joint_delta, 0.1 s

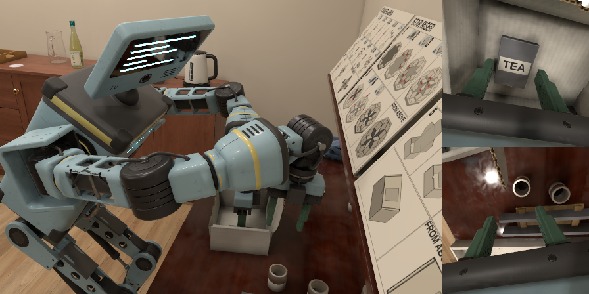R joints 140 27 -91 61 102 -107 -60, 627 -229 193, -10 -1 -99, 99 11 -10, 56. L joints 137 -1 -106 79 -75 77 -98, 512 -68 44, 0 0 -100, -11 99 0, 60. Torso joints 277. Base. Camera 609 -873 669, -18 88 -43, 98 22 4

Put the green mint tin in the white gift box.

L520513516511513520498500 B500500500
